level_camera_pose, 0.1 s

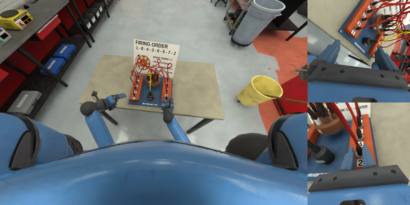R 107 751 419, 3 43 90, 100 0 -4, 23. L -235 617 337, 35 70 62, 74 -61 28, 94. Base. Head 0 63. Camera 832, 0 89 45, 100 0 0
R527688355503543590600500496023 L441654334535570562574439528094 B500500500 E500500

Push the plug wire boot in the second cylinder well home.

R527686353503543590600500497029 L441654334535571562574439528094
